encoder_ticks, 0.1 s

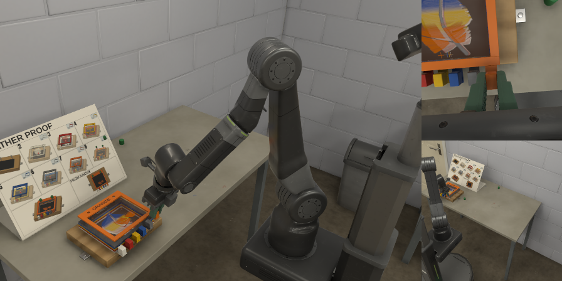R joints -49 27 111 -23 33 68, 413 241 95, 28 0 -96, -1 -100 0, 13. Torso joints 455. Base. Camera -179 876 863, 47 -72 -51, -82 -57 6
1491,2350,3313,1785,2429,2824,13,455,0,0,2048

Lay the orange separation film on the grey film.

1490,2362,3324,1767,2406,2846,0,455,0,0,2048
